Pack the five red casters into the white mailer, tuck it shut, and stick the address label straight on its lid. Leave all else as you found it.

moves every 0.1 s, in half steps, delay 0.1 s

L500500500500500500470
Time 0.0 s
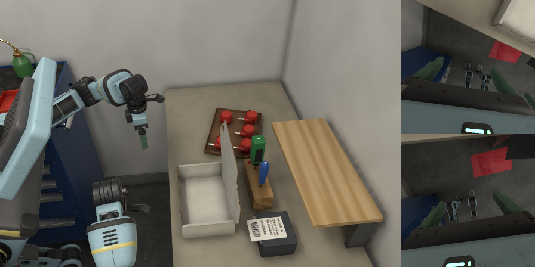C543 R440724383501600500526500404110e450702313 L446707476500600500527500404110e391685518

L494504501503494493500e484490512
L486510503508484480500e465482527
L479512507512480473500e452474534
L477512507510478473500e452480532
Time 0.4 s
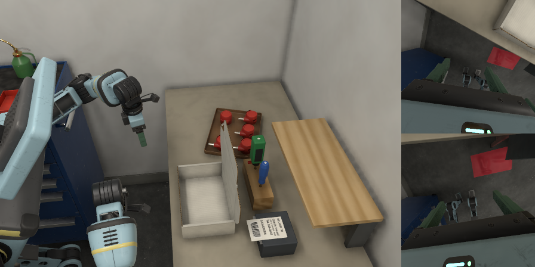C543 R440724383501600500526500404110e450702313 L445708476507600503532501405080e387683521

L479510507510478471500e457478526
L477514505512478471500e462486521
L482508504508484480500e475494514
L492504502502492491500
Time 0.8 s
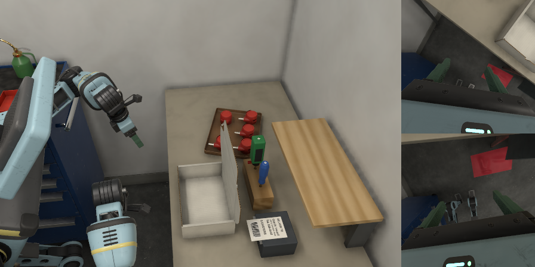C543 R440724383501600500526500404110e450702313 L439711478529594516549500413080e377679527

hold
hold
hold
B503502495
B511507483
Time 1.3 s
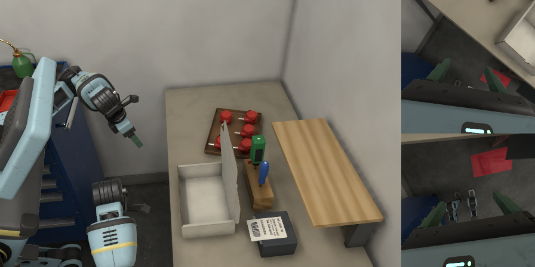C543 R440724383501600500526500404110e450702313 L439711478530594517550499414080e376679528

B523514468
B534521453
B543525441
B548527433
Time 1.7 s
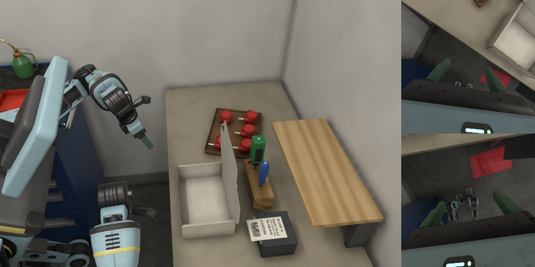C543 R446724380501600500518500402110e450702311 L453711476531594514543499410080e395679531

B550528430
B548528432
B544525437
B537521447
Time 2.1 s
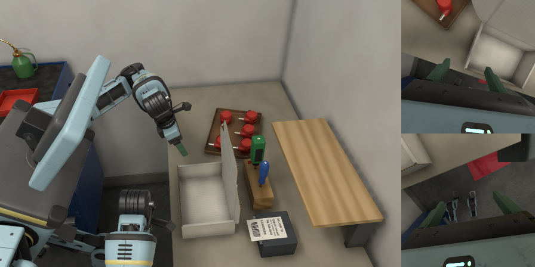C543 R461724374501600500497500400110e449702305 L487711466533594507523499403080e441679531

B529517459
B518511475
B506504490
hold
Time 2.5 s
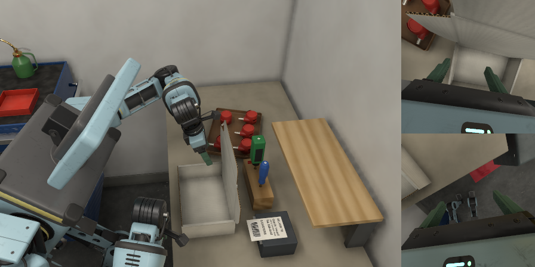C543 R468724369500600500485500401110e449702301 L506712456534594503511499401080e469679527

hold
hold
hold
hold
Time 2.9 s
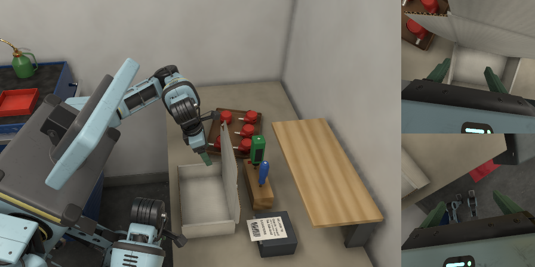C543 R468724368501600500484500401110e448702301 L506711456534594503510499401080e469679527

hold
R522486505508484490460e492478485 L497506542500498500500
R546472512518466481460e486458476 L497514585500494500500
R553464516521462477460e481454472 L495516602500494500500
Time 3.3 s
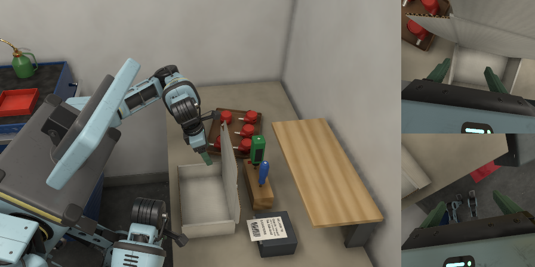C543 R470723368503600502489502401103e448701300 L506712459534594503511500401080e467680529

R551464515521462477460e480462474 L494516600500494500500
R552464513521462477461e483480481 L496518599500492500500
R554466512521460477500e490498490 L501524600502492500500
R554464512521460477500 L510528596502494500500
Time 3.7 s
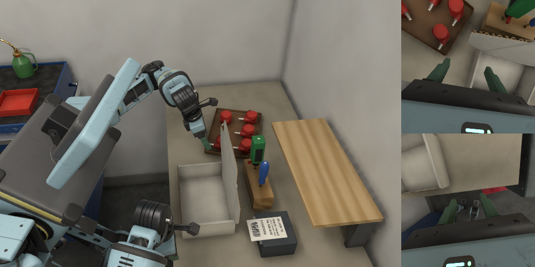C543 R481715372517596521520517404046e444693295 L505715481534594505516499401080e452684544

R554462512523460476500 L521530590500494500500
R550462513522462479500 L538534577500492500500
R548464513522464479500e506526509 L552538564502492500500
R546468512520466479500 L561536543502494500500
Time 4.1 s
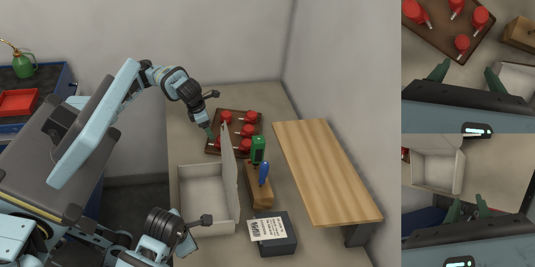C543 R493707374523588542550526418036e443695294 L510722500534594507521499402080e440688552

R542472511516470482500 L563532524500496500500
R528478508511478487500 L549522509500496500500
R515486505506488492500 L532512505
R504494501503496495500 L515504501
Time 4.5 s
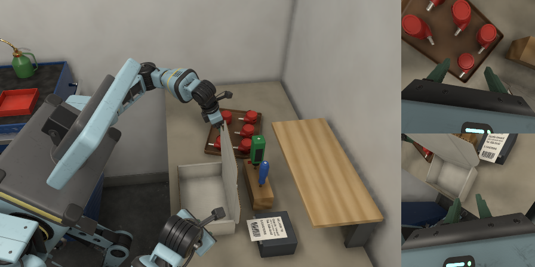C543 R501702376523579557569528433036e445699297 L521729507533594508524500403080e444689550

R500498500501498498500
R500500500
hold
R502498501502498500500 L500506500500502500500
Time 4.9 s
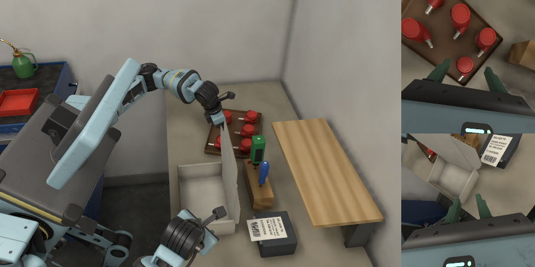C543 R502700377523577559573527437036e445699297 L524730507533594509525500403080e445690549

R518484506508486492500 L500538500500514500500
R536470512516470482500 L499572502500526500500
R545462516519462477500 L499580504500520500500e487508507
R546460514521462477500 L500568502500508500460e493508504
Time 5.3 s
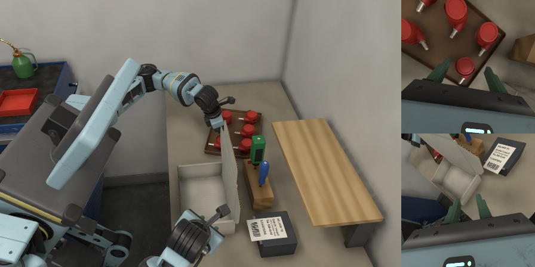C543 R504698378521574564578527444036e447701299 L523735507534594506518500402080e443692550

R543458510521462477500 L502538501
R543460510521462477500 L500506500
R543460510521462477500 L500446500
R543462510522462479500 L498398499
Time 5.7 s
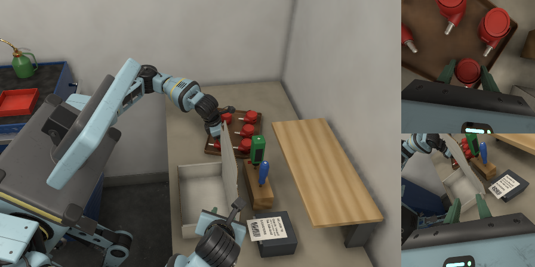C543 R515688381509557581596517477036e454700309 L524747508534594504511500401054e442693551

R541464509520464479500 L482394494500504500500
R539464509518468479500 L467414489500508500500
R527472508513478485500 L450446470500512500500
R512488506506490492500 L434478437500518500500
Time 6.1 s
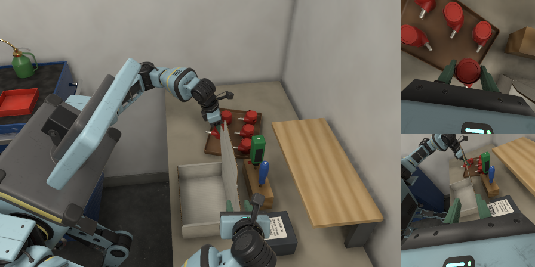C543 R523681382495545589600505503036e462693323 L521728507534594503509500400054e441689551

L437498406500526500500e509492496
L457504387500534500500e535492482
L476502378500536502500e562494465
L483504375500534502500e574494454
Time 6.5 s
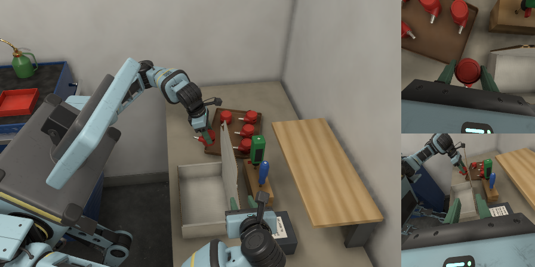C543 R526678383491541591599500511036e463690326 L509724492535594498494500400054e443687550

L485502374498532500500
L487504374498530500500
L486506376500530500500
L486504376500530500500e574496419
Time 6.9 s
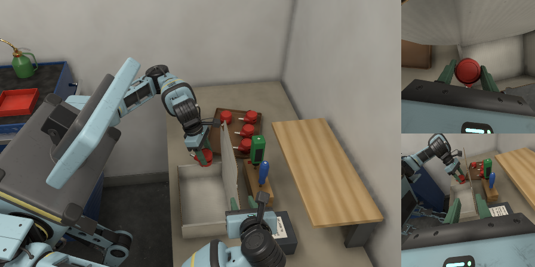C543 R526679383491542591599500510036e463690326 L505724465533594489469500405054e460687538

L482500377500528500500e567490417
L480500377500528500500e561490410
L482500387498528500500e550496415
L488502402498524500500e538500425
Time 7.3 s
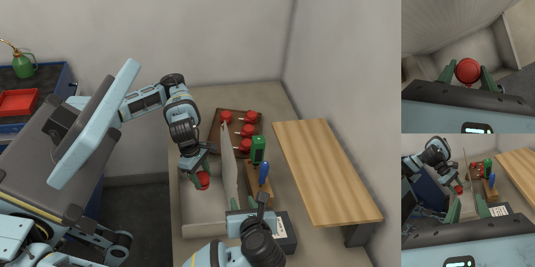C543 R526679383491542590599500510036e463690326 L501725434529594482447501415054e475685519

L491502424498518500500e527500440
L494500448500512498500
L497498468
L498498482500504500500
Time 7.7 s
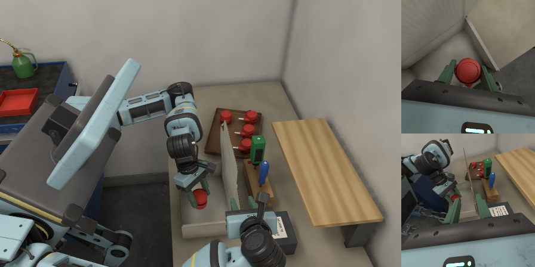C543 R526679383491542591599500510036e463690326 L499726417526594478435500424054e482685505

L498500492
L499500496
hold
L500500500
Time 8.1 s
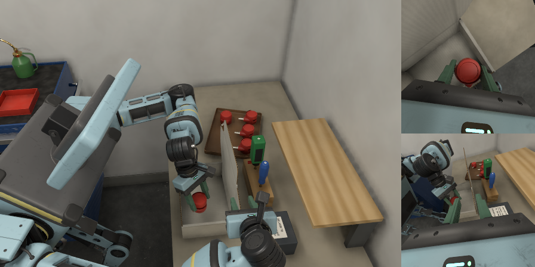C543 R526679383491542591599500510036e463690326 L499726414526594477434500425054e482685503

hold
L500518502
L500552500
L502574500
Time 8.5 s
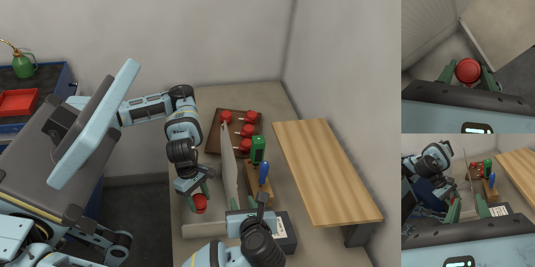C543 R526679383491542591599500510036e463690326 L499729414526594478434500425054e483686503

L500576498
L498566499e499532502
L498552499e498522500
L500534500500500500514
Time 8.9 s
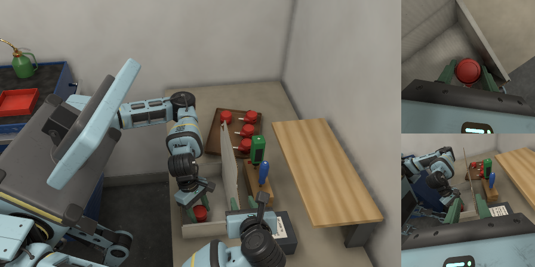C543 R526679383491542590599500510036e463690326 L499744414526594477434500425054e482694503

L502516500500500500512
hold
hold
L498470500
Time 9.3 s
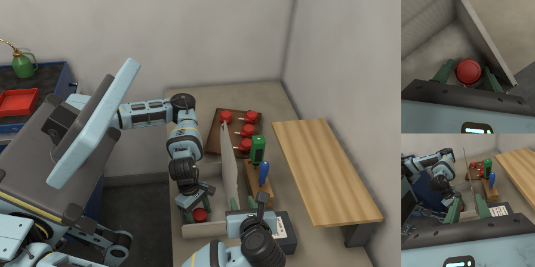C543 R526679383491542591599500510036e463690326 L499747414526594477434500425066e482697503

L500420500
L502402524500496500500
L505424567500488500500e479458558
L510458604500482500500e461474589
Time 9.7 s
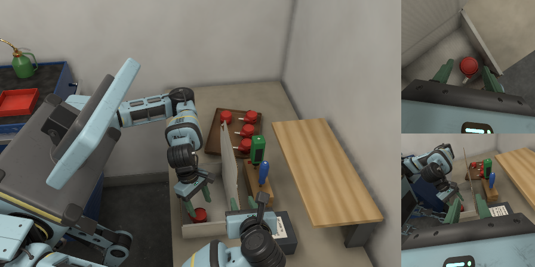C543 R526679383491541591599500510036e463690326 L499732418527594478435500424066e482690505

L510486621500480500500e446494605
L509500627500478502500e436506605
L509504627500478502500e427508601
L510502625500478500500e419504595
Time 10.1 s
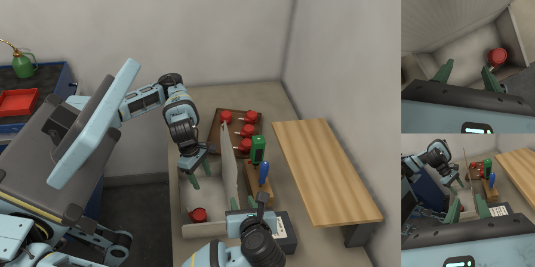C543 R526679383491542591599500510036e463690326 L501729444530594482448500415066e471688526

L509500627500478500500e415504583
L509498629500478502500e409500577
L509498629502478500500
L511498627502478500500
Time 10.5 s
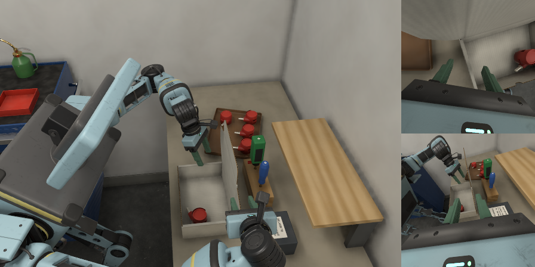C543 R526678383491541591599500510036e463690326 L503729472532594486463499407066e452689545

L508502625500478500500
L520500621500476500514
L535500617502470500500
L563502594502468501500
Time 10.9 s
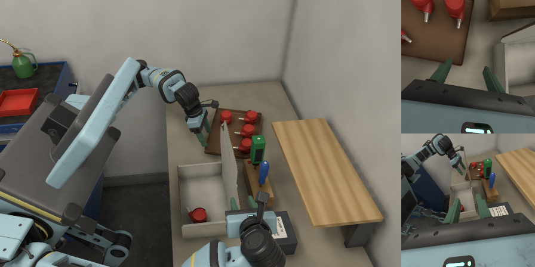C543 R526679383491542591599500510036e463690326 L507729499534594492480500402079e434689555

L593504555500472502500
L614504513500476500500e586500462
L620504485501476498500e600498446
L611500472501478498500e599498438
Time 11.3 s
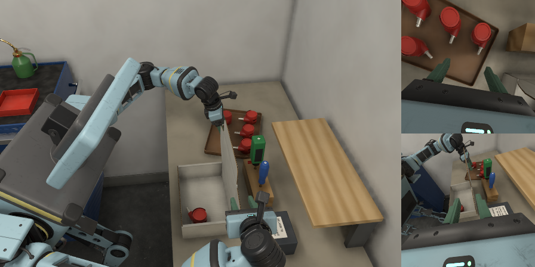C543 R526679383491542590599500510036e463690326 L527730509534594499500499400080e441689551

L594502470502482500500e583498440
L574502475501488498500
L553500482500492498500
L532498488500494498500
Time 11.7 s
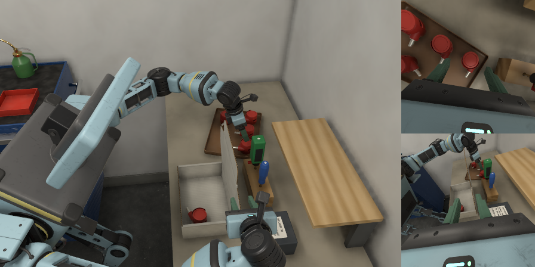C543 R526679383491542591599500510036e463690326 L545730504534594504512500401080e459689539

L519498494
L510498498
hold
L501500498
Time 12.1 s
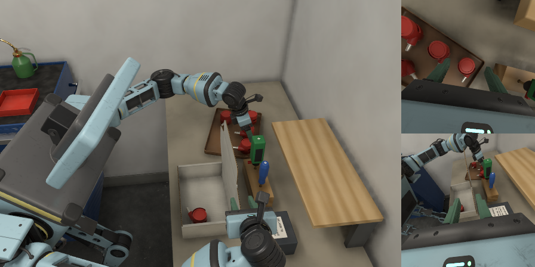C543 R526679383491542591599500510036e463690326 L549730503534594505514500401080e462689536

hold
hold
L502540500
L502576501
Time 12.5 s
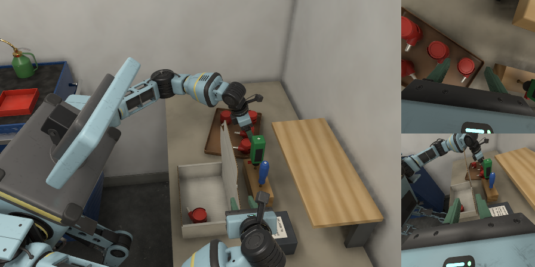C543 R526679383491542591599500510036e463690326 L549730503534594505514500401080e462689536

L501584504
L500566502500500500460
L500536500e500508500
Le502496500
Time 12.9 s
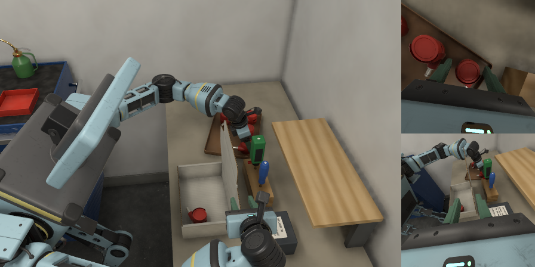C543 R526679383491542590599500510036e463690326 L549747503534594505514500401066e462695536

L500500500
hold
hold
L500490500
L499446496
